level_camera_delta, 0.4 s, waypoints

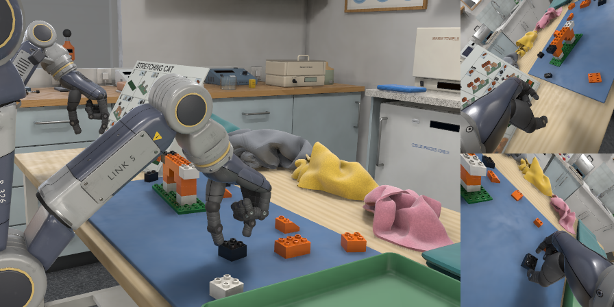R 11 290 754, -1 100 0, 75 1 66, 26, tips 15 19 124, 15 75 125, 6 44 74, -10 40 66, -21 39 60. L -329 216 1221, 1 100 0, -100 1 0, 25, tips 15 -19 124, 15 -75 125, 6 -44 74, -10 -40 66, -21 -39 59. Base. Camera 338, 0 22 98, 100 -2 0

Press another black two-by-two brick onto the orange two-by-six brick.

R500502500500500500499t500500500m500500500r500500499l500500500 L500500500500500500499t501500500i500500500m500500500r500500500l500500500 B500500500
